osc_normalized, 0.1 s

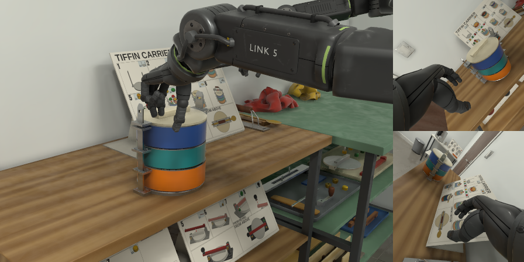R 469 -405 193, 13 7 -99, 73 66 15, 37, tips 13 14 105, 20 64 105, 5 64 105, -8 34 55, -18 33 50. L 557 246 214, 15 -13 -98, -74 65 -19, 46, tips 13 -10 105, 20 -69 105, 6 -69 105, -8 -34 56, -18 -33 50. Base. Camera 366 941 414, 19 -94 -29, -98 -21 3

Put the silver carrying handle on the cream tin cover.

[-0.002, -0.081, -0.041, -0.004, 0.005, 0.066, 0.09, 0.000, 0.000, 0.000, 0.000, 0.000, 0.000, 0.000, 0.000, 0.000, 0.000, 0.000, 0.000, 0.000, 0.000, 0.000, 0.000, -0.002, 0.000, 0.000, 0.000, 0.000, -0.14, 0.000, 0.000, 0.000, 0.000, 0.000, 0.000, 0.000, 0.000, 0.000, 0.000, 0.000, 0.000, 0.000, 0.000, 0.000, 0.000, 0.000, 0.000]
